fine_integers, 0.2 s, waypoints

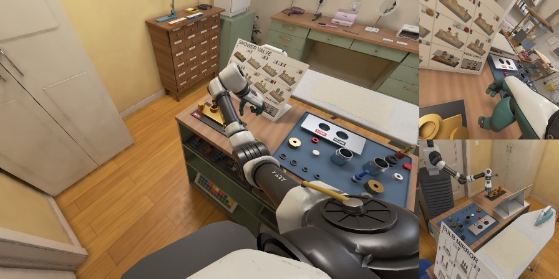R 520 -443 125, 0 -1 -100, -29 -96 1, 54, tips 15 12 124, 24 81 125, 6 81 125, -10 40 66, -21 39 60. Base. Head -25 50. Camera 67 -28 643, 57 -27 -77, -42 -91 1
51955,-44319,12494,31004,-4637,60,5351,1457,1241,12443,2401,8088,12521,623,8097,12499,-1014,4016,6615,-2106,3889,5978,0,0,0,-4362,8733

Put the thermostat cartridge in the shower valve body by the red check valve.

51952,-44887,12232,31062,-4646,60,5354,1423,1213,12441,2411,8100,12550,619,8104,12495,-1011,4024,6569,-2155,3896,5904,-232,-7689,-2002,-4213,8704
